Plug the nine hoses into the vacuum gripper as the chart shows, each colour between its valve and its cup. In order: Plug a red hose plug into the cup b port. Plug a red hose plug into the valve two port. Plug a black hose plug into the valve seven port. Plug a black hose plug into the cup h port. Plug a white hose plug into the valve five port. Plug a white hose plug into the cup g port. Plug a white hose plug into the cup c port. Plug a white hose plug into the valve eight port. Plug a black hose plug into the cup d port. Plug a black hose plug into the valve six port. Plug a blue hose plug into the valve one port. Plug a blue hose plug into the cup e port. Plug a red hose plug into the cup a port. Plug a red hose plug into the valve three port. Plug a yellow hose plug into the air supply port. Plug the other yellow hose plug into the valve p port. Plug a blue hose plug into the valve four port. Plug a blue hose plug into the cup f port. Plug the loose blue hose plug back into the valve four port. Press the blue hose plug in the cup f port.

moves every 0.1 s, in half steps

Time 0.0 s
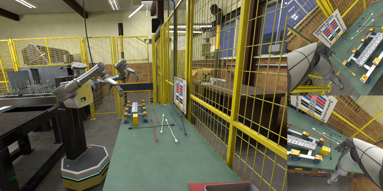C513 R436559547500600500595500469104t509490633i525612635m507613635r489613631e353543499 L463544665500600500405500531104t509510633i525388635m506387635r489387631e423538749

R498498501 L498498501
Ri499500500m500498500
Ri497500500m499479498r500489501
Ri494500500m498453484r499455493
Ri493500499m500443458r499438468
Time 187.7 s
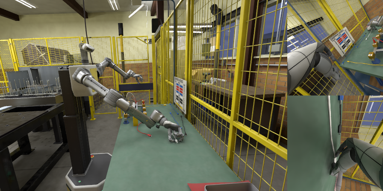C513 R548625463505557418600496503013t516530622i518571624m507547580r489543572e444553487 L487561722538588470430548553013t516470622i518429623m507453581r490456571e375489749

R498510500
Rt500501500i500498500
Rt501504500i501495500
R498510500
Ri501495500
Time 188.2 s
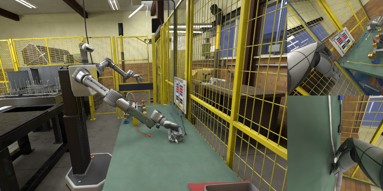C513 R548625463505557418600496503011t516531622i518569624m507547580r489543572e445553488 L487561722538588470430548553013t516470622i518429623m507453581r490456571e376489749

Ri501494499
Rt501504500
Rt501504500i501494499
Ri501494499
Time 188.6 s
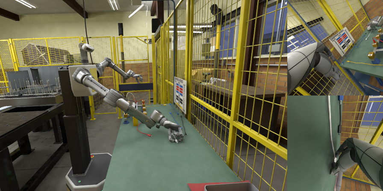C513 R549625463505557418600496503008t517532622i518566624m507547580r489543572e445553488 L487561722538588470430548553013t516470622i518429623m507453581r490456571e376489749

Rt501505500i501494500
hold
R496510499t501505500i501494499
R494502499t500501500i500498499
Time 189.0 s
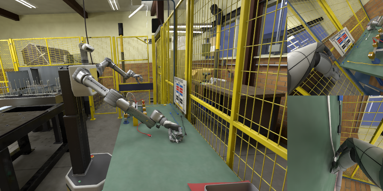C513 R549624463505557418600496503004t517535622i518564625m507547580r489543572e445553488 L487561722538588470430548553013t516470622i518429623m507453581r490456571e376489749

R494492499t500505498i501493496m500500499r500500499
R495478497t501510496i503488493m500500496r500500497
R495462497t501511496i503487494r500500497
R494452499t500507498i501493497m500500497r500500497
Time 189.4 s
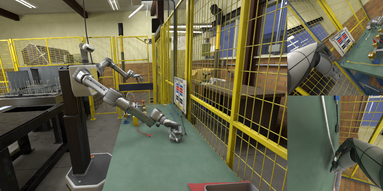C513 R548621463505557418600496503002t517536622i520561623m507548577r489543569e444550484 L488561722537588470430548553013t516470622i518429623m507453581r490456571e375489749

R496450499t500505499i500495498m500500497r500500497
R498468500m500500497r500500497
Rm500500497r500500497
Rm500500497r500501497
